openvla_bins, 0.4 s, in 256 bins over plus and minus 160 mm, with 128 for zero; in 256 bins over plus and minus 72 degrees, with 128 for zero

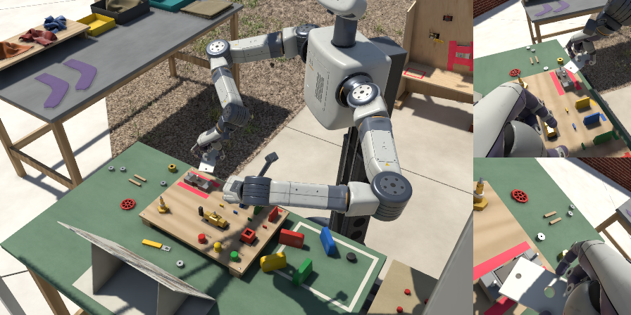R -103 8 1593, 2 79 61, -98 -9 15, 31, tips 16 15 109, 16 77 108, 7 45 63, -10 43 56, -22 42 51. L 30 108 1273, 30 38 87, 83 35 -44, 14, tips 15 -26 125, 15 -67 126, 7 -43 74, -10 -40 66, -21 -39 59. Base. Camera 2013, -3 -76 -65

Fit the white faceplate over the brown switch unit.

112 140 121 119 92 95 41 128 128 128 128 128 128 128 128 128 128 128 128 128 128 128 128 128 128 128 128 128 36 128 128 128 128 128 128 128 128 128 128 128 128 128 128 128 128 128 128
